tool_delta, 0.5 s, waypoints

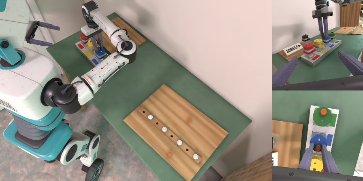R -218 888 859, 0 100 0, -77 0 -64, 25. L -489 878 940, 97 21 -10, -10 0 -100, 128. Base. Camera 996, 0 84 54, 100 0 0

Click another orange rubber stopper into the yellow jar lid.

R504500482500500500501 L499499499 B500500501
